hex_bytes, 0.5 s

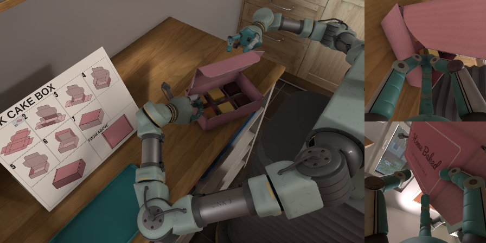R 209 664 840, -53 4 -85, 84 18 -51, 56, tips 0 -36 147, 31 17 147, -31 18 147. L 63 745 659, 60 50 62, 35 -87 35, 0, tips 0 9 148, 5 1 146, -5 1 146. Base. Camera 1686, 1 78 62, 100 -1 0

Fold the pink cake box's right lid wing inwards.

7D57A16958008008009548008008008008008008008008007FF7FE7FC800800800C7F800800800800800800800800800800800800
